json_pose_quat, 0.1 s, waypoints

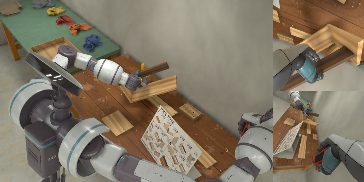R 637 -615 453, -1 -1 -100, 64 77 -1, 34, tips 7 29 151, 32 80 153, 7 88 154. L 838 230 276, 80 60 0, -28 37 88, 43, tips 21 -28 153, 31 -91 155, 7 -92 154. Base. Camera -353 -793 1500, 56 50 -66, 66 -75 -1
{"right": {"position": [0.637, -0.615, 0.453], "rotation": [0.005, -0.339, -0.941, 0.006], "gripper": 0.034, "thumb": [0.007, 0.029, 0.151], "index": [0.032, 0.080, 0.153], "middle": [0.007, 0.088, 0.154]}, "left": {"position": [0.838, 0.230, 0.276], "rotation": [0.458, 0.153, 0.689, 0.540], "gripper": 0.043, "thumb": [0.021, -0.028, 0.153], "index": [0.031, -0.091, 0.155], "middle": [0.007, -0.092, 0.154]}, "base": [0.000, 0.000, 0.000]}

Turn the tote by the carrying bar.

{"right": {"position": [0.637, -0.615, 0.455], "rotation": [0.003, -0.334, -0.943, 0.004], "gripper": 0.019, "thumb": [0.018, 0.075, 0.135], "index": [0.030, 0.053, 0.141], "middle": [0.006, 0.068, 0.147]}, "left": {"position": [0.836, 0.229, 0.260], "rotation": [0.462, 0.154, 0.688, 0.538], "gripper": 0.028, "thumb": [0.028, -0.074, 0.135], "index": [0.030, -0.053, 0.143], "middle": [0.007, -0.074, 0.149]}, "base": [0.000, 0.000, -0.001]}
